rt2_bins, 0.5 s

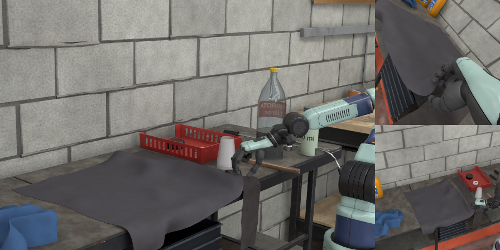R 359 -185 952, 31 0 -95, 95 0 31, 25, tips 15 27 124, 23 67 125, 7 66 125, -10 40 66, -21 39 59. Camera 687 1647 1524, -7 -97 -22, -100 7 2

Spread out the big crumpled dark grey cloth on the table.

0 149 137 186 128 146 120 190 128 128 128 129 128 128 127 129 128 128 128 128 128 128 128
